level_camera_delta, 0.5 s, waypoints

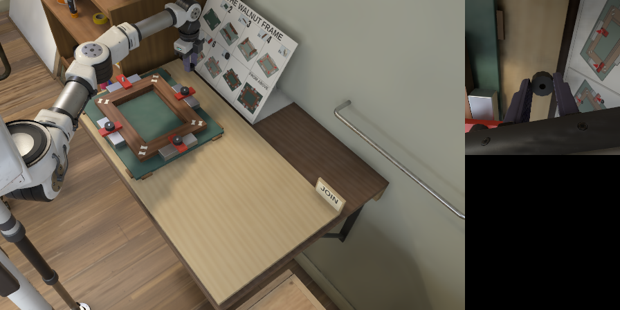R -103 961 1163, 1 100 1, 54 -1 84, 29. Base. Camera 1028, 4 78 62, 100 -5 0

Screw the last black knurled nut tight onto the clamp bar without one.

R464469486500468500490 B500500500
